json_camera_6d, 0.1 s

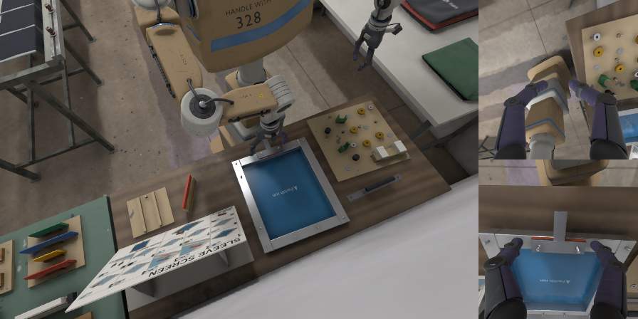R 109 -47 874, 9 45 89, 94 -34 8, 113, tips 0 -67 146, 0 62 147. L 441 -361 872, 6 41 91, 11 90 -42, 34, tips 0 26 146, 0 -25 147. Base. Camera 836, -7 -41 -91
{"right": {"position": [0.109, -0.047, 0.874], "rotation": [-0.340, -0.826, 0.449, 0.937, -0.340, 0.082], "gripper": 0.113, "thumb": [0.000, -0.067, 0.146], "index": [0.000, 0.062, 0.147]}, "left": {"position": [0.441, -0.361, 0.872], "rotation": [0.992, -0.127, -0.012, 0.110, 0.903, -0.416], "gripper": 0.034, "thumb": [0.000, 0.026, 0.146], "index": [0.000, -0.025, 0.147]}, "base": [0.000, 0.000, 0.000]}

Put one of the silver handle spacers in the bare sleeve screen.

{"right": {"position": [0.079, -0.048, 0.852], "rotation": [-0.339, -0.826, 0.449, 0.937, -0.340, 0.083], "gripper": 0.113, "thumb": [0.000, -0.065, 0.146], "index": [0.000, 0.065, 0.147]}, "left": {"position": [0.441, -0.361, 0.872], "rotation": [0.992, -0.127, -0.014, 0.110, 0.903, -0.416], "gripper": 0.034, "thumb": [0.000, 0.025, 0.146], "index": [0.000, -0.025, 0.147]}, "base": [0.000, 0.000, 0.000]}
